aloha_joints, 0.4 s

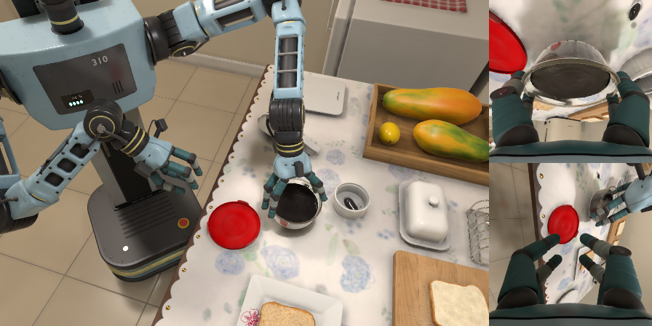R joints 54 9 -58 119 40 -91 31, 412 116 899, 41 53 -74, 46 59 67, 27, tips 19 -22 131, 19 21 131, -19 21 131, -19 -22 131. L joints -38 120 23 110 -87 42 122, 530 332 822, 42 -6 -90, 14 99 0, 112, tips 19 70 128, 19 -70 129, -19 -68 130, -19 68 130. Torso joints 555. Camera 870 12 1543, -54 29 -79, 46 89 1
[-0.661, 2.102, 0.394, 1.913, -1.519, 0.738, 2.135, 1.00, 0.019, 0.070, 0.128, 0.019, -0.070, 0.129, -0.019, -0.068, 0.130, -0.019, 0.068, 0.130, 0.944, 0.156, -1.014, 2.083, 0.699, -1.595, 0.546, 0.24, 0.019, -0.022, 0.131, 0.019, 0.021, 0.131, -0.019, 0.021, 0.131, -0.019, -0.022, 0.131, 0.555]

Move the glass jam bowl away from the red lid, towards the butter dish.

[-0.895, 2.231, 0.550, 1.566, -1.280, 0.715, 1.873, 0.97, 0.018, 0.048, 0.134, 0.019, -0.031, 0.136, -0.018, -0.029, 0.136, -0.018, 0.027, 0.136, 0.944, 0.157, -1.014, 2.086, 0.698, -1.595, 0.547, 0.24, 0.019, -0.022, 0.131, 0.019, 0.021, 0.131, -0.019, 0.022, 0.131, -0.019, -0.022, 0.131, 0.555]
